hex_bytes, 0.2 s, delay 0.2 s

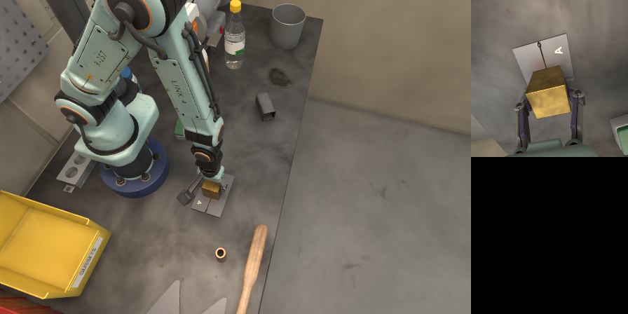R -45 609 239, -1 100 0, -95 -1 30, 44. Camera 654, 2 88 47, 100 -2 0

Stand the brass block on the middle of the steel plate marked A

800800800800800800328
